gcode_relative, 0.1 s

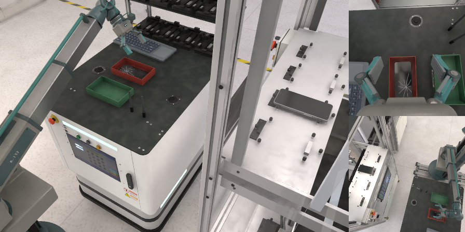R 140 839 181, 67 0 -74, 1 -100 0, 96. Base. Camera 916 -107 954, -37 60 -71, 85 52 -1

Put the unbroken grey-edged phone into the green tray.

G91 G1 X21.3 Y-5.0 Z9.4
